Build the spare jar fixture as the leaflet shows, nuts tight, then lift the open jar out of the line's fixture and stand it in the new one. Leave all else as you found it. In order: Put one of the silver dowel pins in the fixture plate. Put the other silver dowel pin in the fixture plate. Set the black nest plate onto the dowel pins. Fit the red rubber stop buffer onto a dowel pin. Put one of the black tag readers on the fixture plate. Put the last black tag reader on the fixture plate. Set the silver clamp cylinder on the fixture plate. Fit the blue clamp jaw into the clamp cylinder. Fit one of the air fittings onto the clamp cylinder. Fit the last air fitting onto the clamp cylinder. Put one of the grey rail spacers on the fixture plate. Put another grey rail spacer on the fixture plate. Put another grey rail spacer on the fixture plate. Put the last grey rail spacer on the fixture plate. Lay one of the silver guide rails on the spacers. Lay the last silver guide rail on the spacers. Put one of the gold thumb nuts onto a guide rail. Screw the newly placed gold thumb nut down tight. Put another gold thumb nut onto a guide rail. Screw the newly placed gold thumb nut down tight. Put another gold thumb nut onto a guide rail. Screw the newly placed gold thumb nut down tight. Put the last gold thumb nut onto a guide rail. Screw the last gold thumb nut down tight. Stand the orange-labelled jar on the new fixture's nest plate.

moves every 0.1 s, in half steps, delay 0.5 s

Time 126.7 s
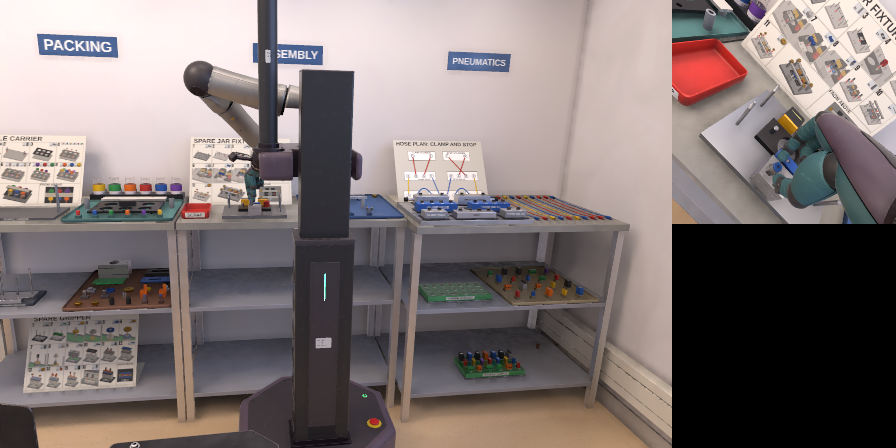C515 R425600715498600504459496591011t512529623i516564625m507545565r490542558l479540552e405495631

R678498529498500500500m499501502r500500502
R680498530498500500500r500500502l500500502
R680500528498500500500r500500502l501500501
R680500528l501500501e623576699
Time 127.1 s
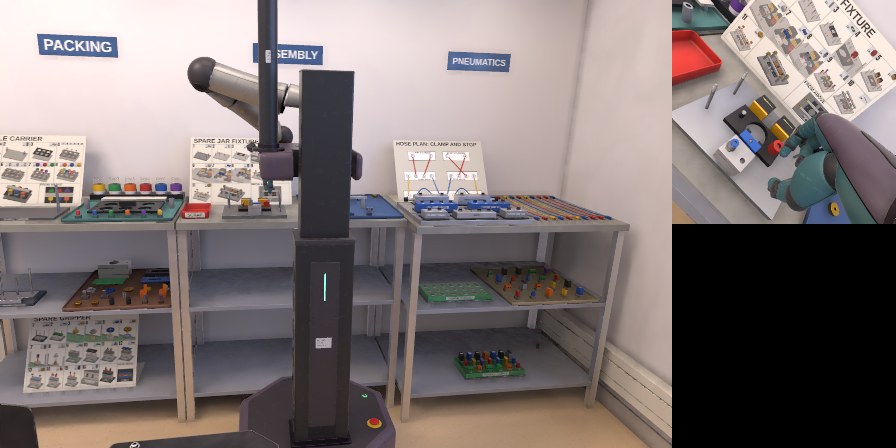C515 R446593719498600504460496591016t514525624i515569625m507542571r490541562l478539557e404498650

R680500528498500500500r500499501e640568680
R680500528e654562657
R680500526498500500500e672524642
R680506526e680514621
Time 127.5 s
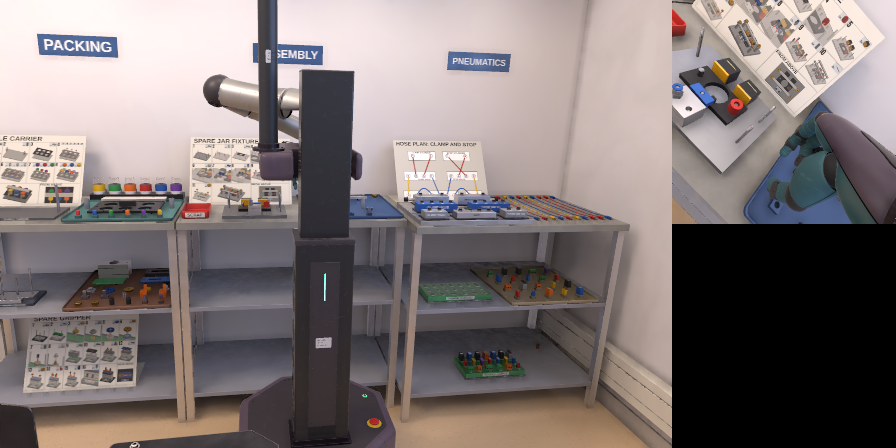C515 R474593725499600503459497591017t515524624i515569625m506543573r490541565l478539559e413511684

R676516525498500500500e679518597
R656538522e655536569
R627556518498502498500e625544544
R585560511e585542523
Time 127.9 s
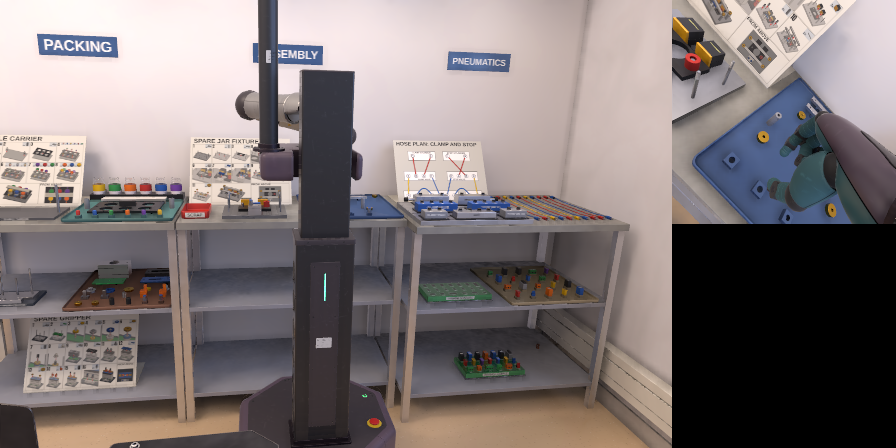C515 R502593730499600502459498591017t515524624i515569625m506543574r490540566l479539559e436520711

R548552505e551534510
R520534501
hold
hold
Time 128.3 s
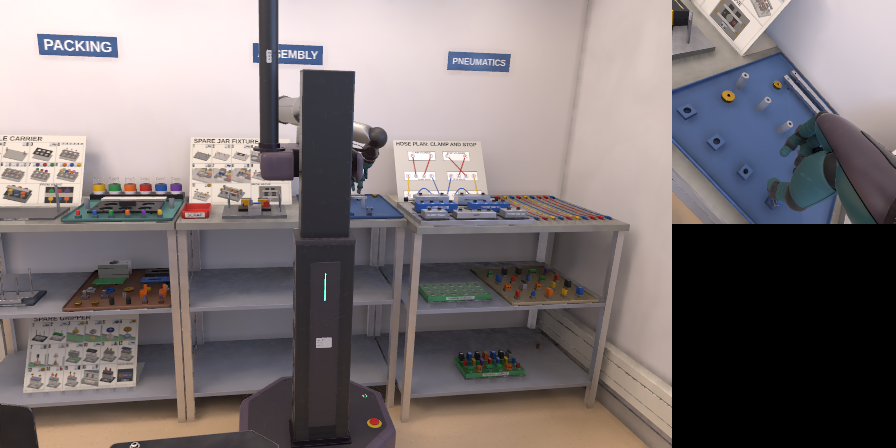C515 R528597734499600500459499591017t515524624i515569625m506543574r490540566l479539559e462525724

R502502498
hold
hold
R500506498
